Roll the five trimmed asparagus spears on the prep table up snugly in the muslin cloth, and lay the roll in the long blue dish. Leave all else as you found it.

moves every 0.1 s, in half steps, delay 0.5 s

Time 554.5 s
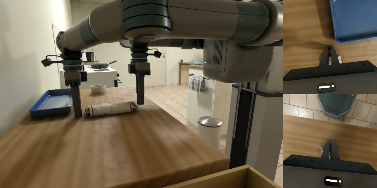C514 R498554422500600500528500404000e483480505 L438559401500600500472501596000e502480347

R492498497 L511494502
R492496497 L511494502
R492496497 L509494504
R492496497 L509494504
R492498497 L509496504
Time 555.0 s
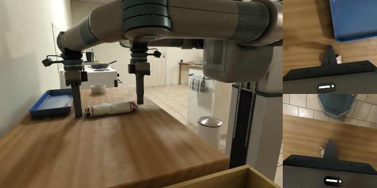C514 R497554422500600500528500404000e483480505 L438559401500600500472501596000e502480347

R492498497 L509496504
R492496497 L509496504
R492496497 L512494503
R492496497 L512494503e498496503
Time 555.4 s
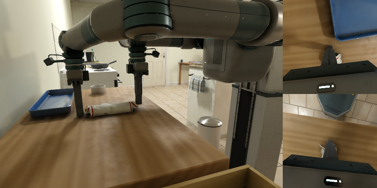C514 R495554421500600500528500404000e483480505 L440558402500600500472500596000e503480346

R494498498 Le499492504
hold
L503496502
L503496502
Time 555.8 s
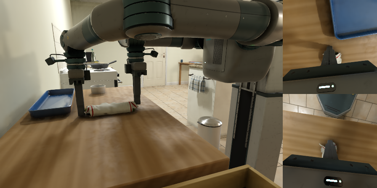C514 R494554420500600500528500404000e483480504 L441558402500600500472500596000e503480345

hold
hold
hold
hold
